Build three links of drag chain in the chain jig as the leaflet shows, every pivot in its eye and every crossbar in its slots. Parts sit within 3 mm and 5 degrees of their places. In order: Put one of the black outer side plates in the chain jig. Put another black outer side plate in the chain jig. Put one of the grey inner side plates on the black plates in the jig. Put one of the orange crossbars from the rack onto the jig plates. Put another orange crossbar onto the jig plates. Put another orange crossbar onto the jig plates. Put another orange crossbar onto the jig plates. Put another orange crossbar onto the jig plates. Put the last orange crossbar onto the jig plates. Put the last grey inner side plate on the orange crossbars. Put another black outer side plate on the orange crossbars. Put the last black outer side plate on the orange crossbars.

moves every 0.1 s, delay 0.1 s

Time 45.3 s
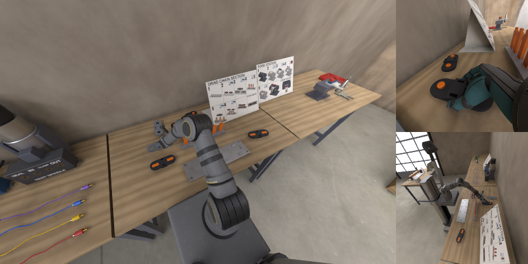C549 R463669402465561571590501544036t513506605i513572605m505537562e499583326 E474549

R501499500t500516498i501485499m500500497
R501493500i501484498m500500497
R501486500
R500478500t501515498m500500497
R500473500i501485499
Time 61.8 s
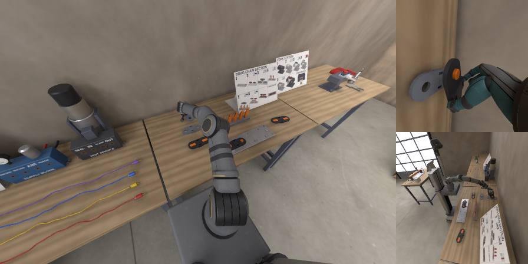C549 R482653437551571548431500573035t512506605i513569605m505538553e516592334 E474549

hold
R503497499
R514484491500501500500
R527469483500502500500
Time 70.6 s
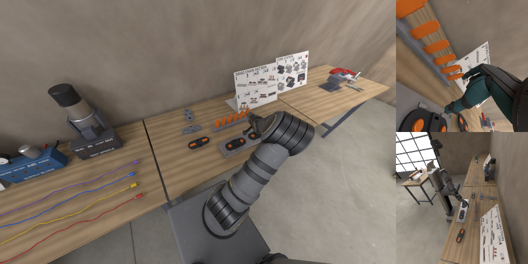C549 R582645397535586536480469593048t513498605i513581605m505537563e552560300 E474549

R471486512508508520500
R469488512507509520500
R468490512506509520500
R467492512506509520500
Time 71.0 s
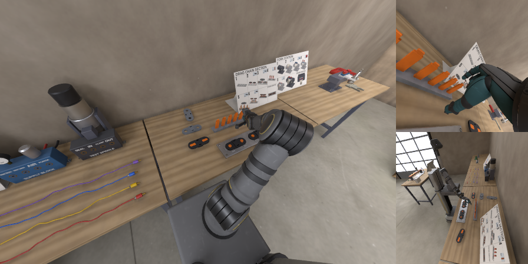C549 R571640401517589542499458591048t513498605i513581605m505537563e550559299 E474549

R466494513505509520500
R464497514505508521500
R463499514504508521500
R463500514504508521500e495503510
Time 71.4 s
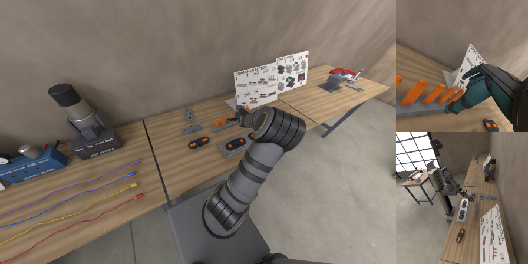C549 R557637406498588547522454586048t513498605i513581605m505537563e546558301 E474549

R462500514504509521500e494504510
R462500514504509521500
R462501514504509521500
R462501514503508521500
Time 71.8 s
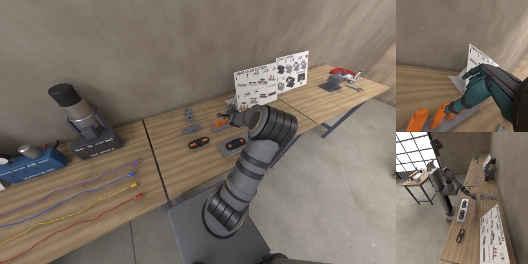C549 R544637411481583553543459580048t513498605i513581605m505537563e544559305 E474549

R461501515503508521500
R461502515503509520500
R460503515504510520500
R457506515503511520500
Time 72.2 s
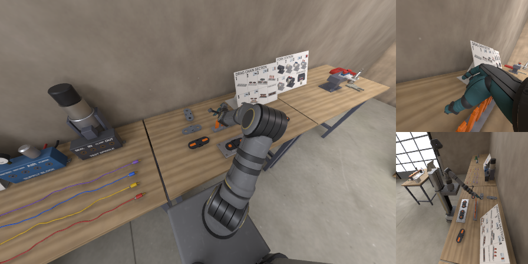C549 R530637416467574558560469574048t513498605i513581605m505537563e541561310 E474549

R454509517502512519500
R451514518501514517500
R448519519499516515500e475525531
R446526519497519511500e469532534
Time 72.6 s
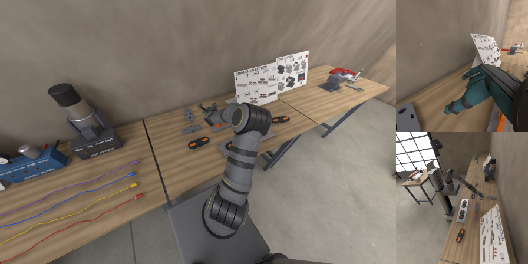C549 R514639422460564566576483563048t513498605i513581605m505537563e536566317 E474549

R445530519495520508500
R445534518493521505500
R448535518492520504500
R459533516493516502500
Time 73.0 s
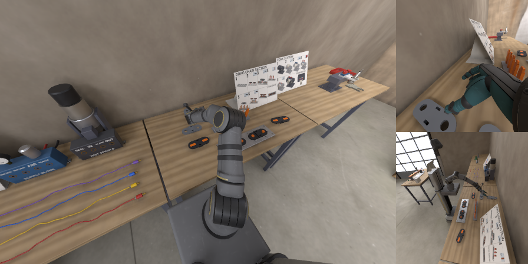C549 R495649429468563571590495544048t513498605i513581605m505537563e524579329 E474549

R472528514496510502500
R486517509498505501500
R494508504
hold
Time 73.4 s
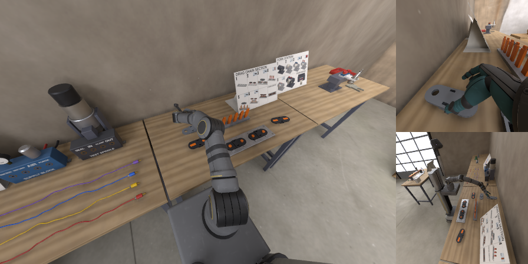C549 R484660434477567571595500530048t513498605i513581605m505537563e511596335 E474549

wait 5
R501499500
hold
hold
R498508510t500502500i500498500
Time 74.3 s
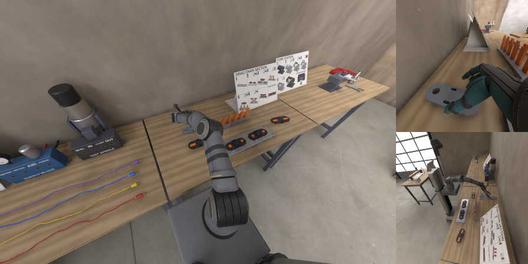C549 R483660434478567571595500530048t513498605i513581605m505537563e511596335 E474549

R495517518t500504501i500495501m500500499
R495524517t500501500i500498500m500500499
R497523509t500501500i500498500
R500515503t500506500i500493500m500500499
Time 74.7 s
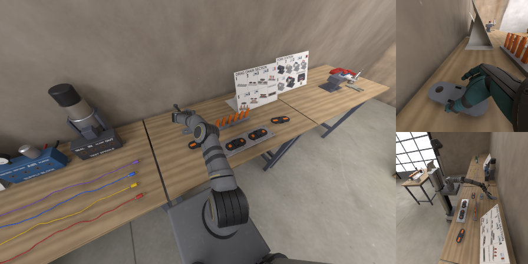C549 R482665439478567571595500530044t513500605i513578606m505537562e507605336 E474549

R500507500t500499500i500500499m500500501
R501502500t500500499i500498500m500500501
Rt500505500i500494500m500500499
Rt501512500i501487500m500500497
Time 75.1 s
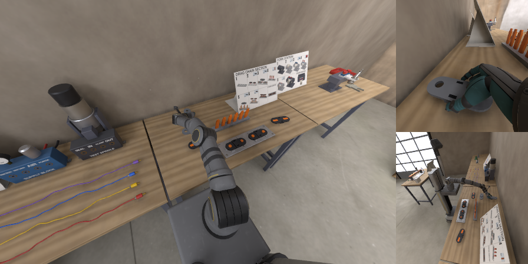C549 R482669439478567571595500530042t513501605i513575605m505537562e506609336 E474549

Rt501515500i501485499
Rt501516499i501486499m500500497
R500499500m500500497
R500494500i501486498
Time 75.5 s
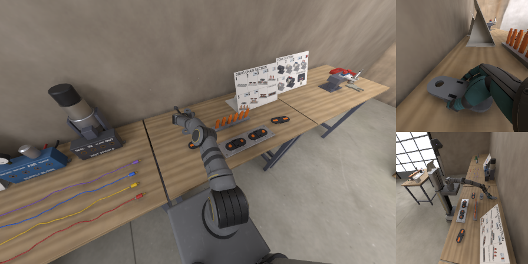C549 R482669439478567571595500530035t513506605i513569606m505537559e506609336 E474549

R500488500t500515499m500500497
R501480500i501485498
R501474498
R505467491m500500498
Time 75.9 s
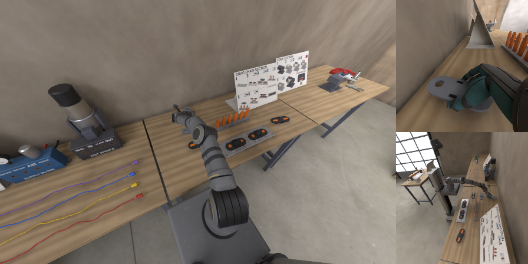C549 R482664439478567571595500530034t513506605i513569605m505537556e507606336 E474549

R509462482
R514459473
R516457468t501515499m500501498
R517456467
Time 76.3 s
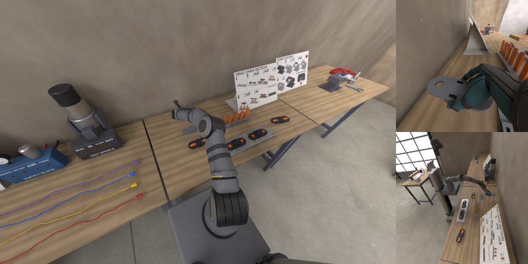C549 R485652433478566571595500530034t512506605i513569605m505537554e512592334 E474549

R517456466
R517457466e521456472
R516459468
R512471478
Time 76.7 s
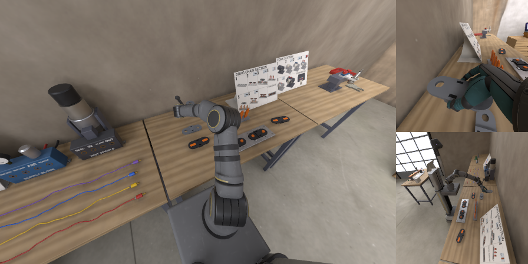C549 R491636421477566571595500530035t512506605i513569605m505538552e520574325 E474549

R506485489
hold
hold
hold
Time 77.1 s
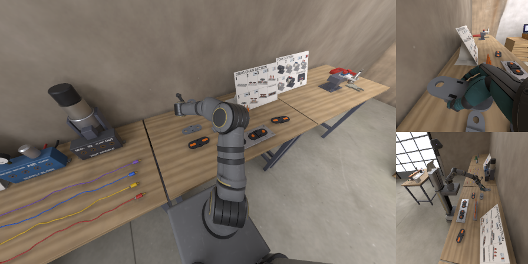C549 R493631417478567571595500530035t512506605i513569605m505538552e523567320 E474549

B499498500
B498493500
B496486500
B494479500
B491471500
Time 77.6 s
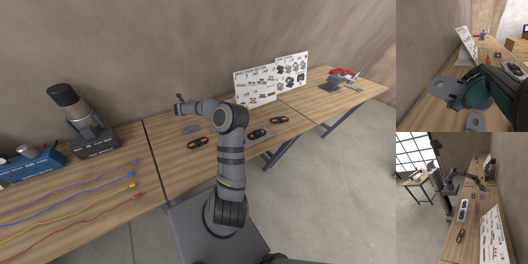C549 R493631417478567571595500530035t512506605i513569605m505538552e524567320 E474549

B489464500
R502499500500500500500 B487458500
B485452500
B484447500
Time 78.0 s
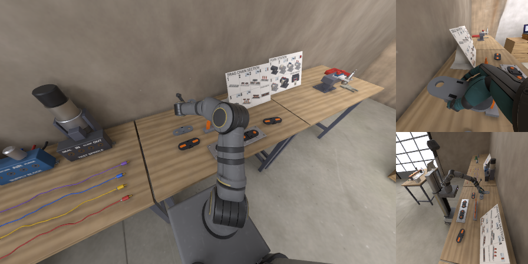C549 R493631417478567571595500530035t512506605i513569605m505538552e523567320 E474549

B483442500
B481438501
B480435501
B479433500
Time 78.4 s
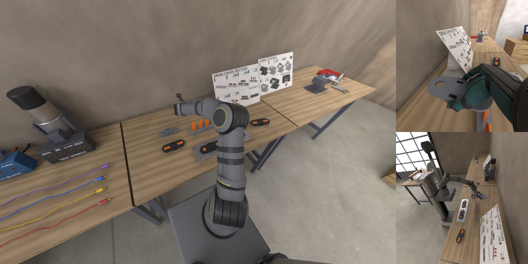C549 R493631417478567571595500530035t512506605i513569605m505538552e523567320 E474549

B479431500
B479430500
B479430500
B479431500
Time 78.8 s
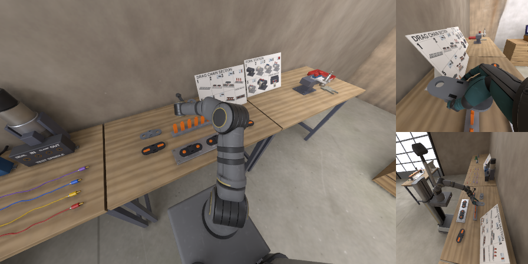C549 R493631417478567571595500530035t512506605i513569605m505538552e523567320 E474549

B480433500
B481436500
B482440500
B483444501
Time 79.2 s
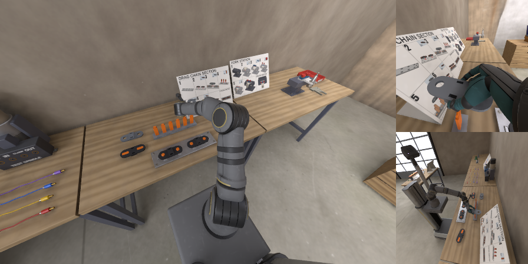C549 R493631417478567571595500530035t512506605i513569605m505538552e526567320 E474549

B484449501
B486454500
B488460500
B490466500
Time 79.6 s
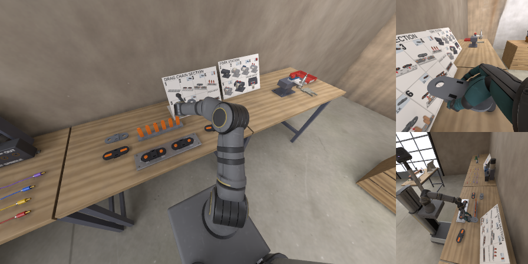C549 R493631417478567571595500530035t512506605i513569605m505538552e523567320 E474549

B492473500
B494481500
B496489500
hold
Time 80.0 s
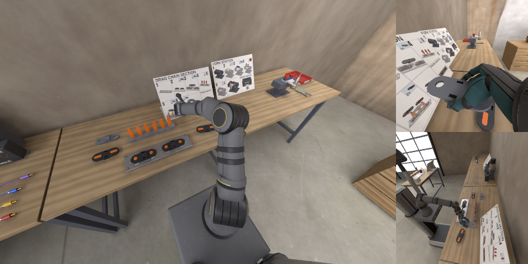C549 R493631417478567571595500530035t512506605i513569605m505538552e522567320 E474549

hold
R498500499500499500500t502515499
R492504491500492500500
R485507483500484500500
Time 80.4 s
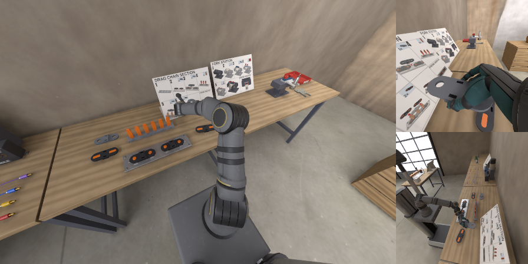C549 R493631417478567571595500530035t513506605i513569605m505538552e523567320 E474549

R479511476500479500500
R478511474500477500500
R477512473499477500500
R477512473499476500500
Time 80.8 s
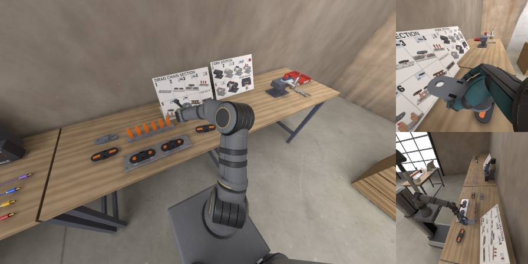C549 R486634410463567565587499550035t513506605i513569605m505538552e525563315 E474549

R477513473499476500500
R477513474499476500500
R477512474500477500500
R477512475500477500500e513501499
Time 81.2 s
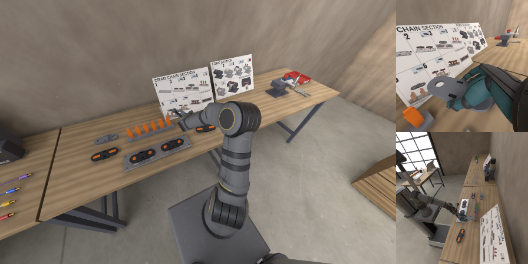C549 R477639400446567551569500572035t513506605i513569605m505538552e527559311 E474549

R477512475500476500500e515503502
R476512475499476500500e517506504
R476512475499476500500
R476511475500476500500
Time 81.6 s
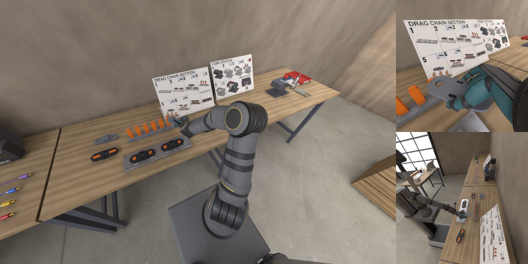C549 R469643390435567534546500589035t513506605i513569605m505538552e531560312 E474549

R476512475500476500500
R476512475500477500500
R475512475499477500500
R475511476500476500500
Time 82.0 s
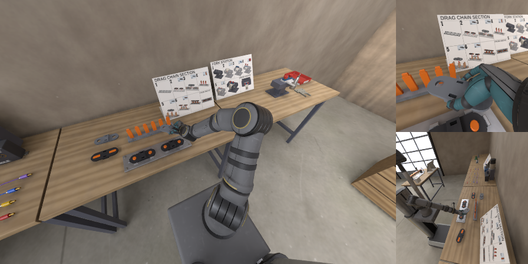C549 R461647382428568517522500598035t513506605i513569605m505538552e537564315 E474549

R475511476500476500500
R476512476500476500500
R475512476499477500500
R475512476499477500500
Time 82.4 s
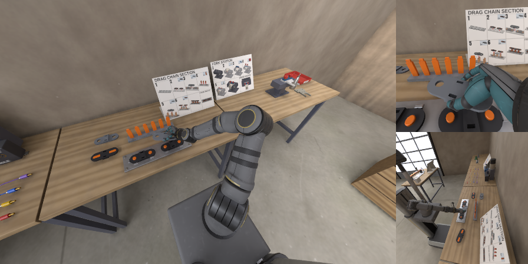C549 R451652371427568493490500600035t513506605i513569605m505538552e542571320 E474549

R475512475499476501500t500515499
R476512477500478501500
R483517483500484500500
R490520490500491500500
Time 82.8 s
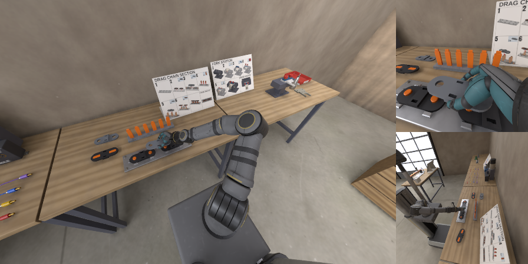C549 R442656362432568472463501593035t513506605i513569605m505538552e545581326 E474549

R496516496
hold
hold
hold
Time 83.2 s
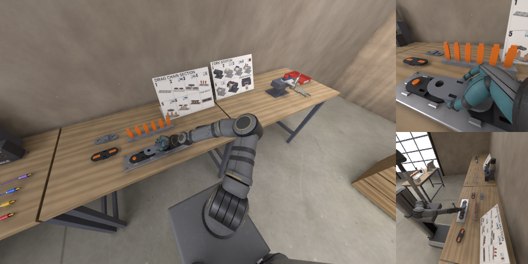C549 R440661359434568467455501590035t513506605i513569605m505538552e545588329 E474549

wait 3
R502502501
R504504501500499500500
R504505501
R502504501
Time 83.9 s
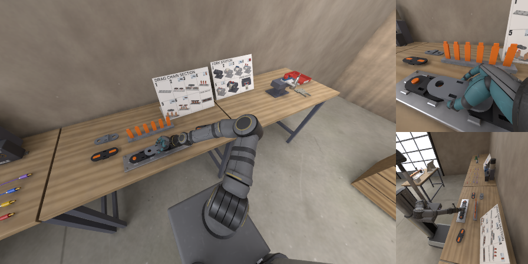C549 R440662359435568467455501589035t513506605i513569605m505538552e545588329 E474549

R501504500
R500504500
R500504500
R500504500
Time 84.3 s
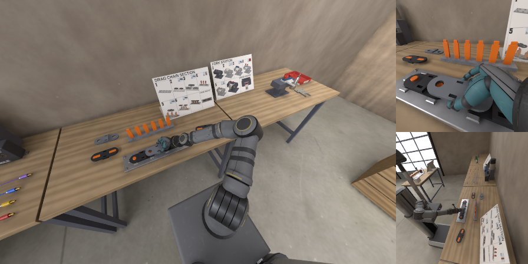C549 R441664359435568467455501589035t513506605i513569605m505538552e546590329 E474549

R500504500
R500504500
hold
hold
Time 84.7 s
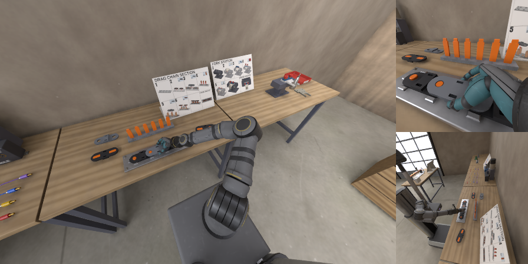C549 R440666359435568467455500589035t513506605i513569605m505538552e546591330 E474549

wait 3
Rt500507500i501493500
Rt499500500i500499500
Rt500499500i500501500
Rt500498500i500501500
Rt500498500i500502500
Rt500497500i500503500
Rt500493500i500510500m500499504
Rt500494500i500509500
Rt500497500i500506500m500499509
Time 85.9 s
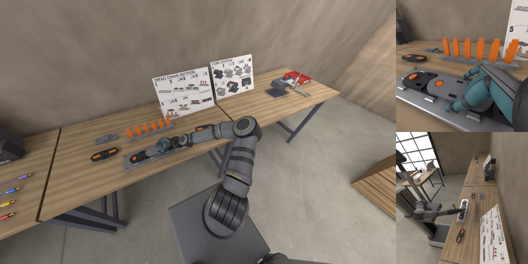C549 R441666359435568467455500589045t513499605i513577606m505537554e545591330 E474549

Rm500500507
R500495501m500500507
R500486500m500501507
R500478500m500501505
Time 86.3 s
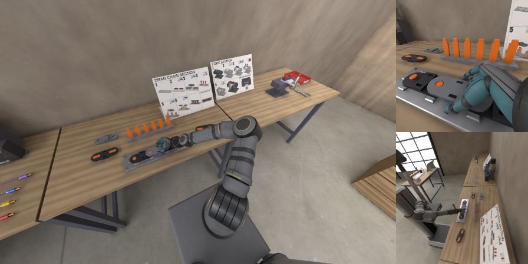C549 R441665359435568467455500589048t513498605i513581606m505536562e545591330 E474549

R500475500m500501500
R500481501m500500497
R500489500
R500496500
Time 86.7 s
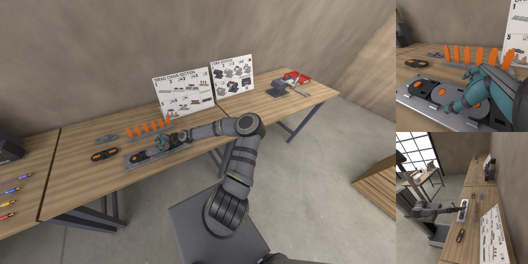C549 R441657359435568467455500589049t513498605i513581606m505537564e546585328 E474549

hold
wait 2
Rt500499500i500501500m500500503
Rt500497500i502504500m499501517
Rt500494499i504507499m498519535
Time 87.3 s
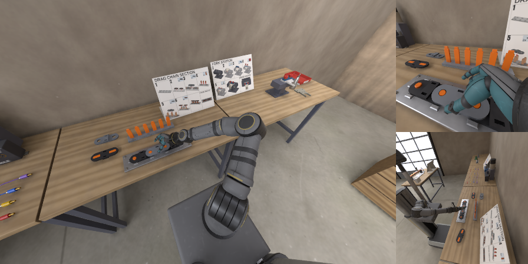C549 R441657359435568467455501589049t513497605i513582606m505536564e546585327 E474549

Rt500493499i504506499m498546538
Ri503504499m499546526
Rt500497499m500533508
Rm500517500
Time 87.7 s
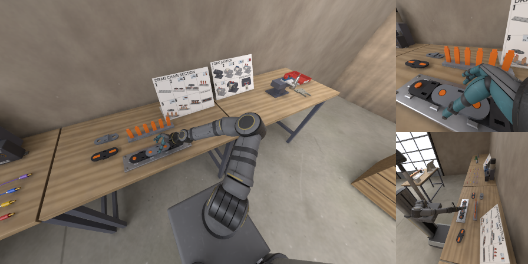C549 R441657359435568467455501589080t513490603i517588604m503578606e546585327 E474549

Rm500509499
R502499502t500504501i500497501m500496500
R514496515499500501500t500510501i500492501m500488500
R527494529499500502500t500515501i500489501
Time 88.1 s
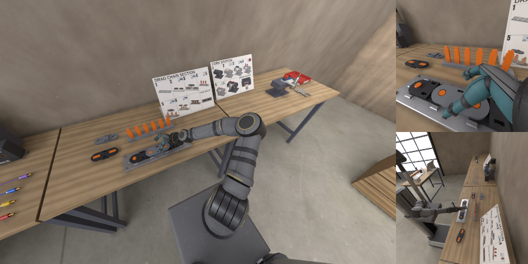C549 R441657359435568466455501589081t513492604i518588605m503585605e546585327 E474549

R535492541499501503500t500513500i500488500m500488500
R536492546499501503500t500511500i500489500m500488500
R533492549498500503500t500512500i500489500m500488500
R530492551498500503500t500514500i500488500m500488500
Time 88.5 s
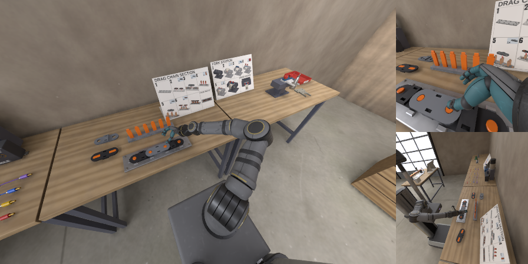C549 R450655371433566466455500589054t513506605i517574605m503571605e554592326 E474549

R526493552498500503500i500489500m500495500
R523493553499501503500t500503500i500495500m500495500
R519494554499501503500t500503500i500495500m500497500
R516494556499501503500t500502499i500497499
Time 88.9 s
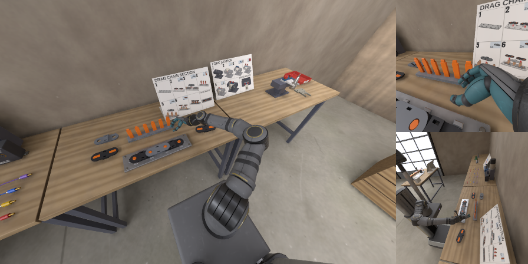C549 R461652392430562464455501589031t513518605i517562606m503561605e556601328 E474549

R507495557t501512497i500491498m500496498
R498497555t500502500i500498500m500499500
R488501541t500507498i500495499m500497499
R483503524t499495501i500503501m500501501
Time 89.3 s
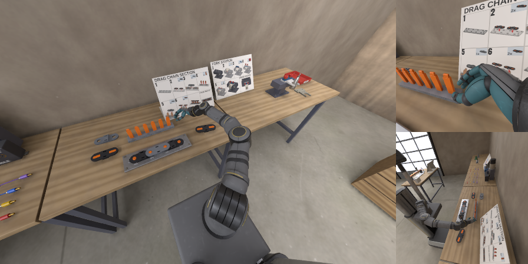C549 R463650411429560464455501589020t513524603i517556605m503557605e544609334 E474549

R486503511
Rm500502501
hold
hold
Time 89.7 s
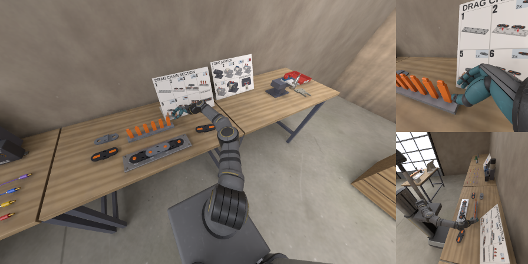C549 R459651415429560464455501590025t512521604i517558605m503558605e533612337 E474549

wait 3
R494502497500499501500m500499500
R488505494t500501500i500499500
R483508492t500502500i500498500m500497500
R482508492t500501500i500499500m500499500
